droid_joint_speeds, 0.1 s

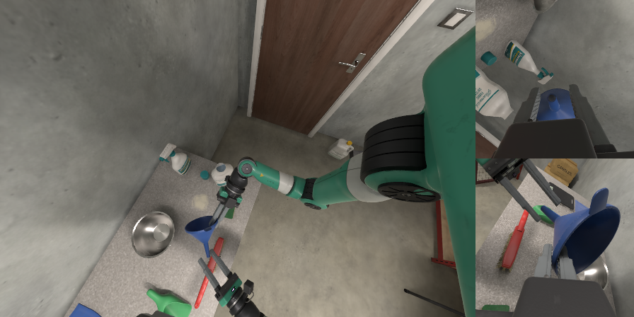R joints 6 -7 107 -119 85 74, 295 -20 289, 27 84 -46, 90 -4 44, 7. L joints 12 -30 99 100 -43 24, 287 93 266, 85 -51 -15, 47 57 68, 40. Torso joints 614. Base. Head -75 69. Camera 215 -54 915, 10 -35 -93, -96 -27 0

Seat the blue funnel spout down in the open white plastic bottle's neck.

[0.81, -0.03, 0.39, 0.13, 0.19, -0.92, 1.00, 0.30, -0.07, 0.06, 0.02, 0.02, -0.02, 0.50, 0.000, 0.000, 0.000, 0.00, 0.00, 0.00]
